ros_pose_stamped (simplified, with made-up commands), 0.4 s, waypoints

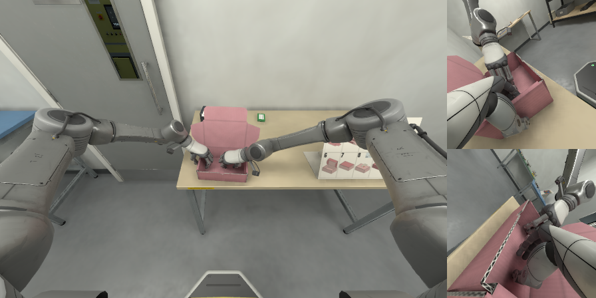R 624 -33 20, 35 3 -94, 11 99 7, 29, tips 15 28 134, 25 73 135, 6 74 135, -11 74 131. L 626 114 27, 0 1 -100, 12 99 1, 24, tips 16 -35 133, 25 -77 135, 6 -76 135, -11 -78 131. Base. Head 0 45. Camera 136 1 637, 71 0 -71, 0 -100 0
right_pose: {position: {x: 0.6243, y: -0.0327, z: 0.0202}, orientation: {x: 0.061, y: 0.982, z: 0.026, w: 0.178}}
right_gripper: {position: 0.0294}
right_thumb: {thumb_x: 0.0148, thumb_y: 0.0278, thumb_z: 0.1338}
right_index: {index_x: 0.0248, index_y: 0.0729, index_z: 0.1349}
right_middle: {middle_x: 0.0064, middle_y: 0.0738, middle_z: 0.1352}
right_ring: {ring_x: -0.0113, ring_y: 0.0743, ring_z: 0.1310}
left_pose: {position: {x: 0.6262, y: 0.1141, z: 0.0269}, orientation: {x: -0.060, y: -0.998, z: -0.003, w: 0.000}}
left_gripper: {position: 0.0244}
left_thumb: {thumb_x: 0.0162, thumb_y: -0.0355, thumb_z: 0.1326}
left_index: {index_x: 0.0246, index_y: -0.0766, index_z: 0.1347}
left_middle: {middle_x: 0.0061, middle_y: -0.0755, middle_z: 0.1351}
left_ring: {ring_x: -0.0113, ring_y: -0.0780, ring_z: 0.1313}
base: {forward: 0.0000, left: 0.0000, turn_left: 0.000}
head: {pan: 0.000, tilt: 0.784}

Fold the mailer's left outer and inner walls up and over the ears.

right_pose: {position: {x: 0.6229, y: -0.0327, z: 0.0138}, orientation: {x: 0.060, y: 0.982, z: 0.028, w: 0.176}}
right_gripper: {position: 0.0374}
right_thumb: {thumb_x: 0.0135, thumb_y: 0.0200, thumb_z: 0.1351}
right_index: {index_x: 0.0252, index_y: 0.0732, index_z: 0.1350}
right_middle: {middle_x: 0.0064, middle_y: 0.0734, middle_z: 0.1353}
right_ring: {ring_x: -0.0114, ring_y: 0.0748, ring_z: 0.1311}
left_pose: {position: {x: 0.6270, y: 0.1140, z: 0.0262}, orientation: {x: -0.060, y: -0.998, z: -0.003, w: 0.001}}
left_gripper: {position: 0.0057}
left_thumb: {thumb_x: 0.0164, thumb_y: -0.0437, thumb_z: 0.1304}
left_index: {index_x: 0.0246, index_y: -0.0702, index_z: 0.1337}
left_middle: {middle_x: 0.0062, middle_y: -0.0691, middle_z: 0.1339}
left_ring: {ring_x: -0.0113, ring_y: -0.0746, ring_z: 0.1313}
base: {forward: 0.0008, left: 0.0004, turn_left: 0.000}
